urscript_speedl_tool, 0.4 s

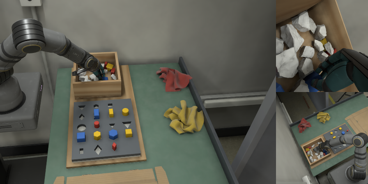R -135 846 1022, 34 94 -1, 1 0 100, 11, tips 13 26 104, 18 50 105, 4 48 105. Base. Camera 897, 3 67 74, 100 -5 0

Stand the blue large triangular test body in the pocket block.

speedl(in_tool([-0.017, -0.001, 0.006, 0.00, 0.00, 0.00]), a=5)
rq_move(255)
set_thumb([0.000, 0.000, 0.000])
set_index([0.000, 0.000, 0.000])
set_middle([0.000, 0.000, 0.000])
set_base([0.000, 0.000, 0.000])
